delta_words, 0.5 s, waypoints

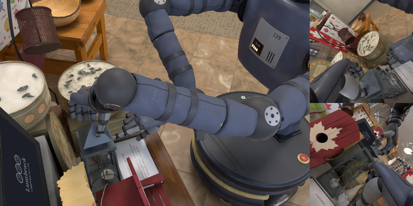R -63 712 548, -70 71 -9, -59 -64 -49, 69, tips 15 -10 124, 15 104 124, 7 44 74, -10 40 66, -22 39 60. L -131 564 475, -19 98 -9, 45 0 -89, 37, tips 15 -21 124, 21 -72 126, 4 -72 125, -12 -73 122, -28 -75 109. Camera 1302, 2 72 70, 100 -2 0

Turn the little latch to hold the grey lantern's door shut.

R left 7 down 7 away 17 tipaway 0 close 1t500501500i500500500m500500499l500500500 L left 1 down 5 near 1 tipaway 0 close 15t502497501i500502500m500501500r500500500l500500500
